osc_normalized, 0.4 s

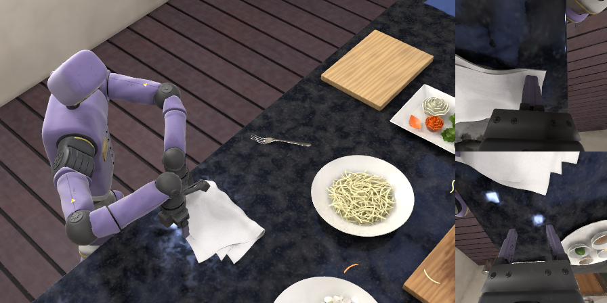R 311 -302 153, -1 0 -100, 71 -71 0, 50. L 299 -100 14, -1 0 -100, -35 94 0, 0. Camera 503 -1168 1440, -3 66 -75, 100 -3 -6

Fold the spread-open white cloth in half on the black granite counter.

[0.000, 0.000, 0.000, 0.000, 0.000, 0.000, -0.46, 0.015, -0.031, 0.024, 0.000, 0.000, 0.000, 0.89]
